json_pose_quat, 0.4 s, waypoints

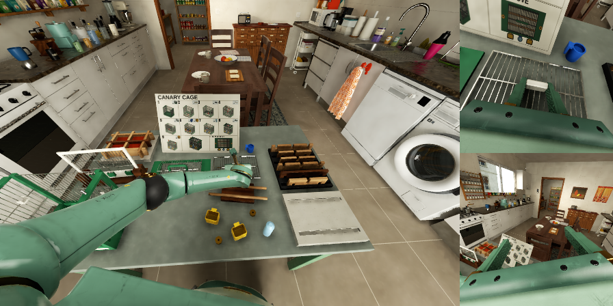R 467 -189 680, 81 59 -7, 58 -75 32, 110. L 609 67 23, 74 17 -65, 22 -97 0, 39. Base. Head 10 47. Camera 138 14 614, 68 12 -73, 17 -98 0
{"right": {"position": [0.467, -0.189, 0.680], "rotation": [0.104, -0.650, -0.336, -0.674], "gripper": 0.110}, "left": {"position": [0.609, 0.067, 0.023], "rotation": [0.046, -0.902, -0.102, -0.418], "gripper": 0.039}, "base": [0.000, 0.000, 0.000], "head": [0.176, 0.815]}

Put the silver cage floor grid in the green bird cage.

{"right": {"rotation": [0.105, -0.650, -0.336, -0.673]}, "left": {"position": [0.610, 0.066, 0.058], "rotation": [0.046, -0.901, -0.102, -0.418], "gripper": 0.030}}
